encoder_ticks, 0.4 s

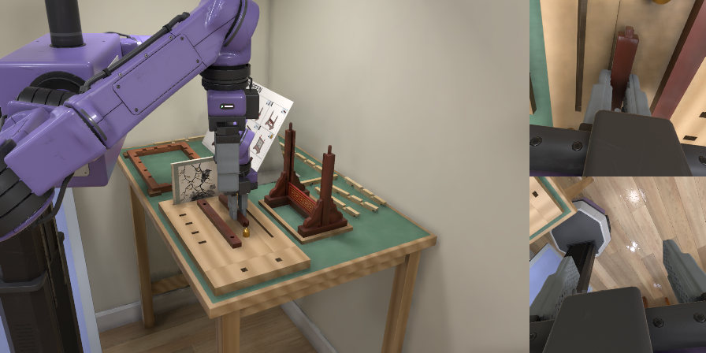R joints 170 90 42 122 -2 -159 106, 349 -383 367, 0 0 -100, 0 -100 0, 94. L joints 94 30 56 111 -79 -69 32, 403 91 18, 0 0 -100, -94 -35 0, 17. Torso joints 847. Base. Camera 318 -1022 653, 13 90 -43, 99 -13 3
3983,3067,2527,3435,2028,242,3253,94,3121,2388,2686,3309,1145,1258,2410,17,847,0,0,2048

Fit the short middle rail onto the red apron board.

3982,3067,2527,3434,2025,245,3250,94,3206,2414,2734,3307,1285,1178,2362,0,848,0,0,2048
